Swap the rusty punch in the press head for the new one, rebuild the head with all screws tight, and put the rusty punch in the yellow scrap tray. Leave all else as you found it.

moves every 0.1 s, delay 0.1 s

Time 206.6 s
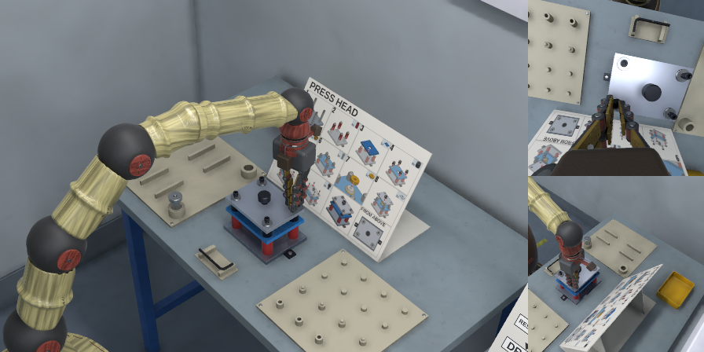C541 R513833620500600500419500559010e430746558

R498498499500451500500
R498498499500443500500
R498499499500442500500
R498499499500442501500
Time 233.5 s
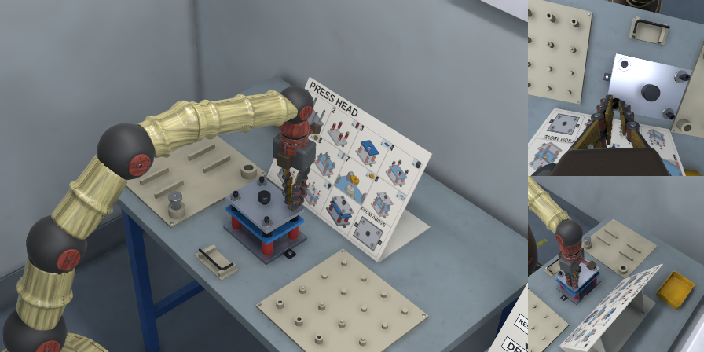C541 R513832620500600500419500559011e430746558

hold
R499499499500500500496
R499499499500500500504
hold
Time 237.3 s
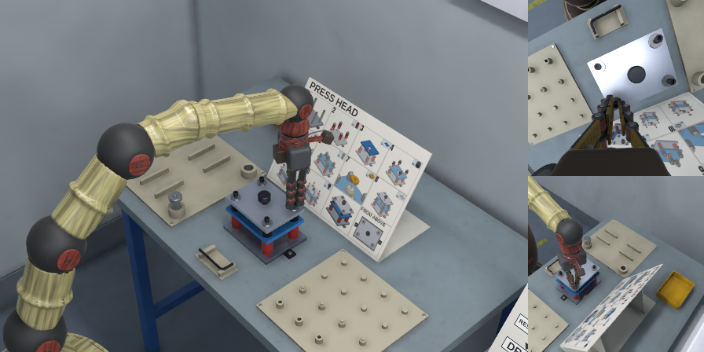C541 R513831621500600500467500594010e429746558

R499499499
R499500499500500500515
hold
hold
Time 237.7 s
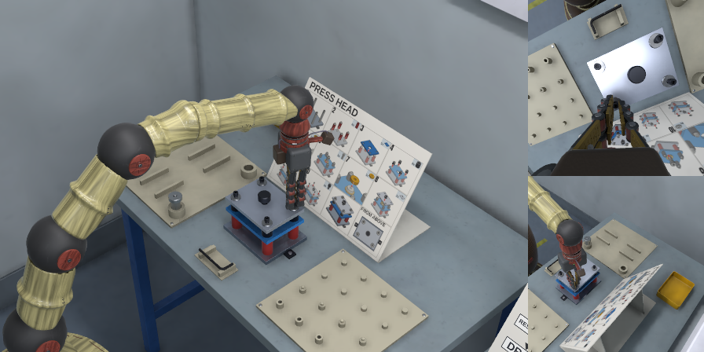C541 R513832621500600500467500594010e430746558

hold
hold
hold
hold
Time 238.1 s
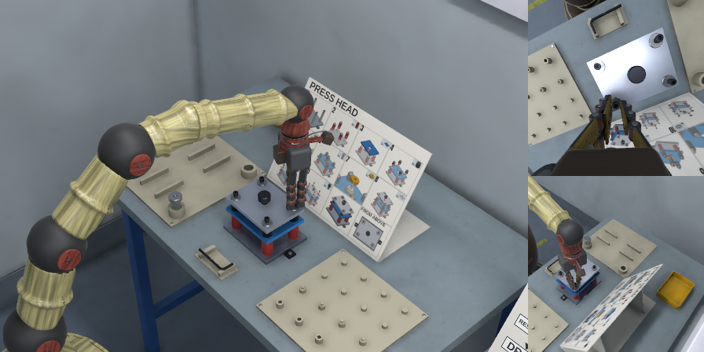C541 R513832621500600500467500594020e430746558

hold
hold
hold
R499492499500508500500
R498485499500518500521
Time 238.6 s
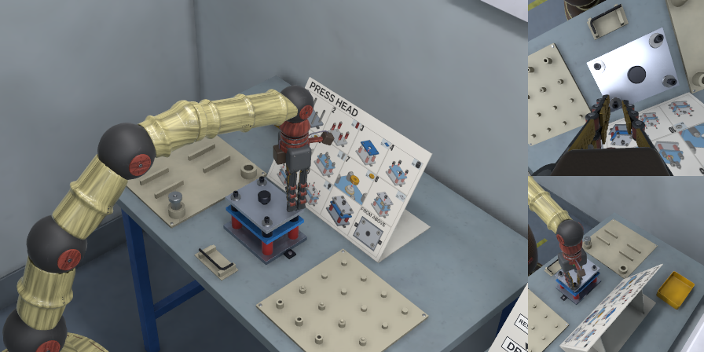C541 R513832621500600500467500594025e430746558

R497483500500530500500
R495485500500540500500
R494487501500545500500
R492488502500546499500
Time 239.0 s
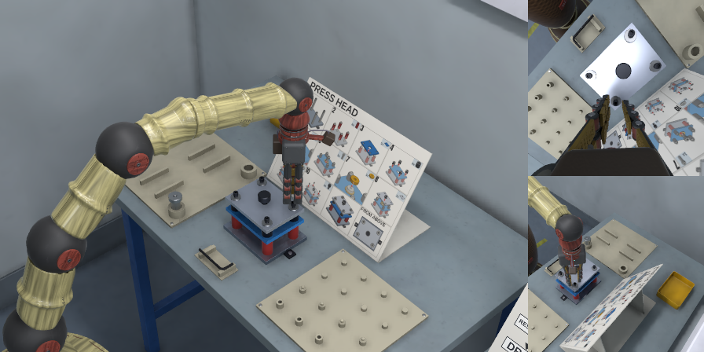C541 R512826621500600500508500600025e429745557

R489490502500545500500
R487492502500545500500
R487494503500546500500
R487496503500546500500
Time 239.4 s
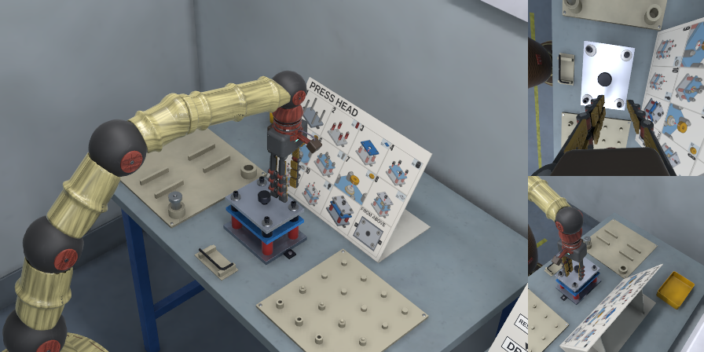C541 R508822622500600500570500572046e426743556

R486497503500545500500
R486498503500545500500
R486499503500546500500
R486499503500546500500
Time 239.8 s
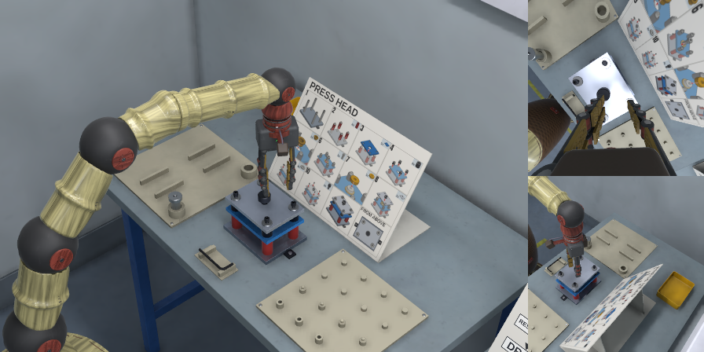C541 R502822623500600500599500511046e422741556

R486499502500545500500
R487501502500544501500
R490504502500539501500
R493506501500531500500
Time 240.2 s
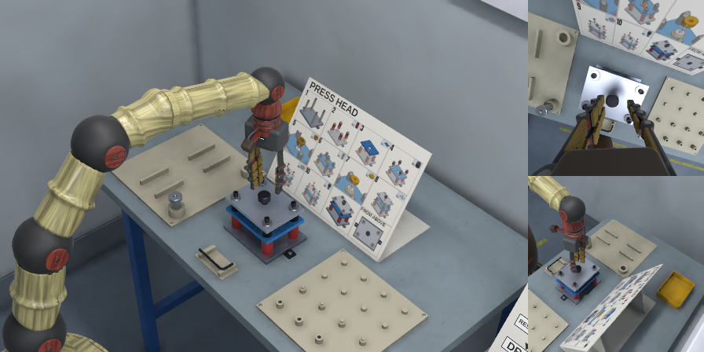C541 R497822625500600500584500446046e419739555

R496503500500518500500
hold
hold
R500499499
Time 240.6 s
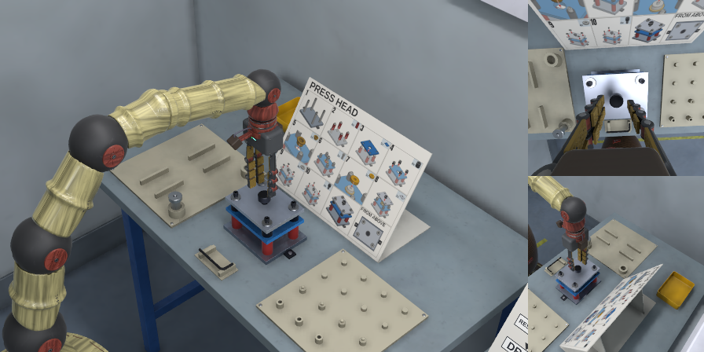C541 R495824625500600500564500424046e418739555

hold
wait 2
R500498498
hold
hold
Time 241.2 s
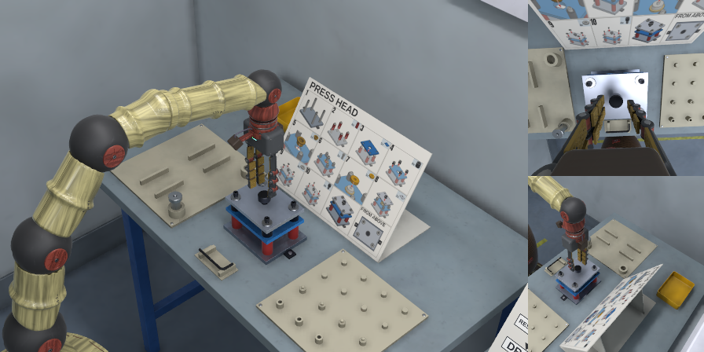C541 R495824625500600500565500424046e418739555

hold
R499509499
R499518499
R499518499
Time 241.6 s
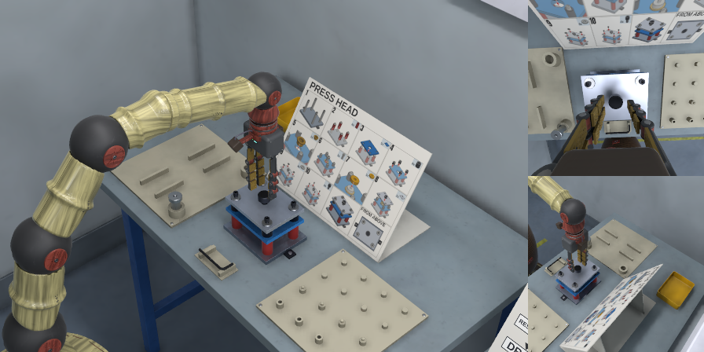C541 R495827625500600500565500424046e418739555

R499512499
hold
R499500499
hold
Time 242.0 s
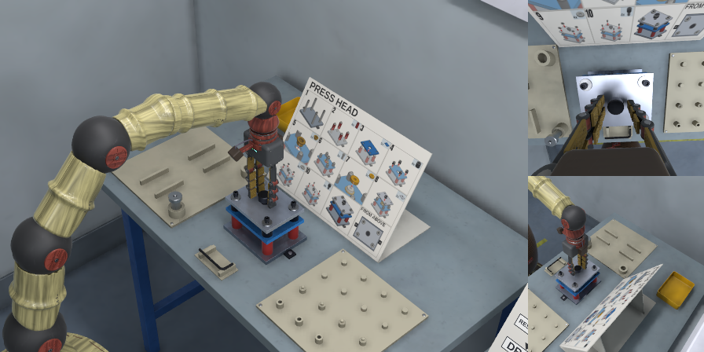C541 R495832625500600500565500424046e419740556

R499499499500500500460
R499499499500500500460
R499499499500500500460
hold
R500498499
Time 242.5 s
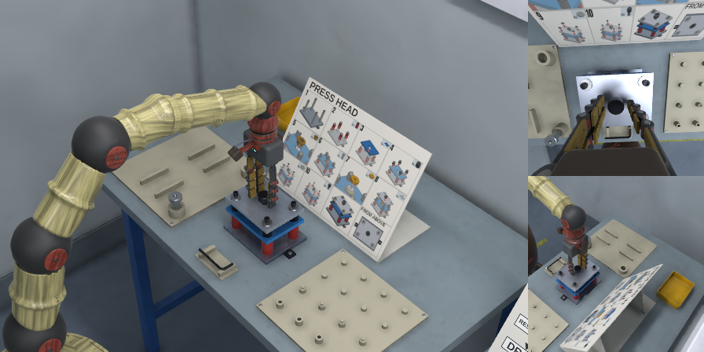C541 R495832625500600500565500424045e419740556

R500498499500500500460
R500498499500500500466
hold
hold
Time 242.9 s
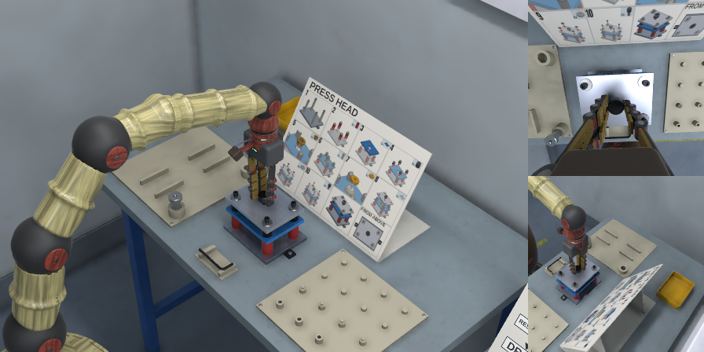C541 R495832625500600500565500424031e419740556

hold
hold
hold
R499496499
R499493499
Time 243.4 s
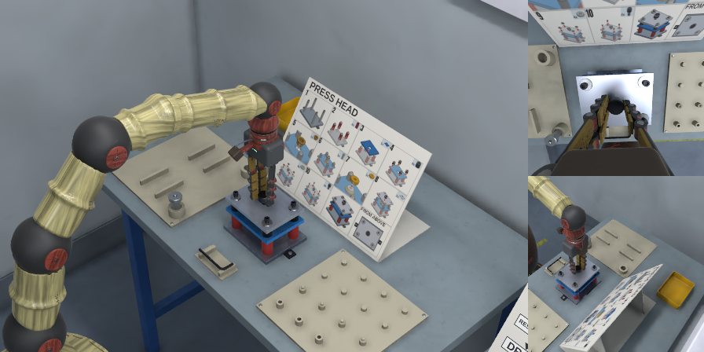C541 R495832625500600500565500424030e419740556

R499490499
R500488500
hold
R499492499
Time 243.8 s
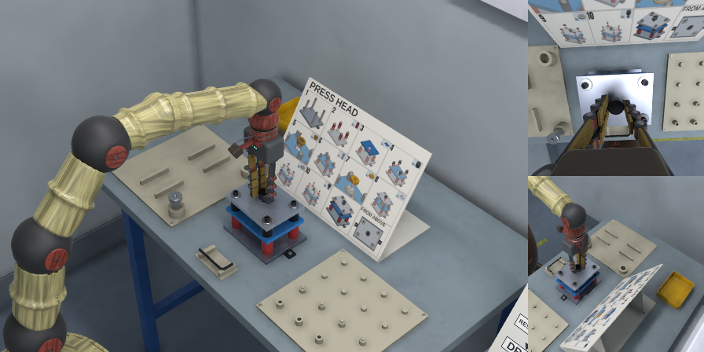C541 R495830625500600500565500424030e418740556

hold
hold
hold
hold
R499489500
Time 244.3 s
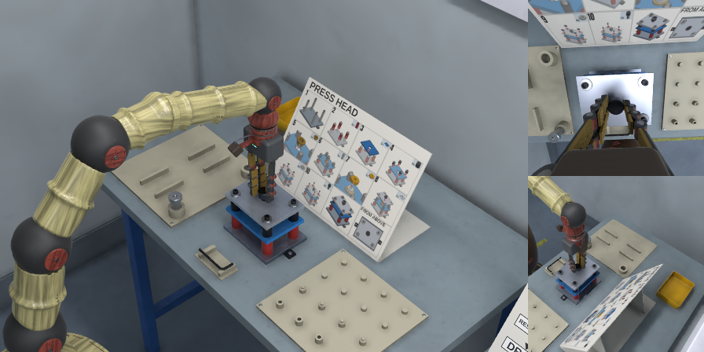C541 R495829625500600500565500424030e418740555

R498480500
R493470504
R486466508
R477467515
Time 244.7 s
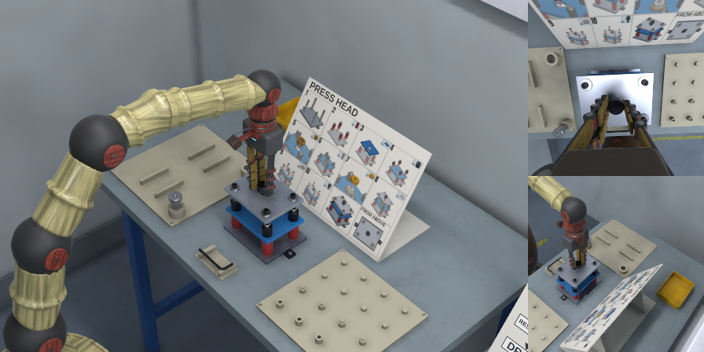C541 R494823626500600500565500424030e417739555

R470473519
R465481522
R464486523
R463489523
